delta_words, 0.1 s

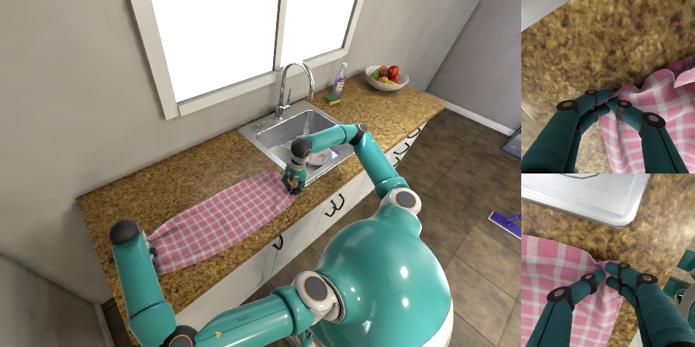R 173 791 625, 2 100 -2, 85 -2 -52, 0, tips 0 -13 146, 12 3 147, -12 4 147. L -308 793 279, 1 100 -3, -21 3 98, 0, tips 0 7 145, 12 -4 146, -12 -3 146. Camera 1722, 4 74 67, 100 -5 0

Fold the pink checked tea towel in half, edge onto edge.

R left 2 up 18 away 1 tipaway 0t500531482i500476486m500479488 L left 2 up 19 away 2 open 1t500473483i500522487m500521487
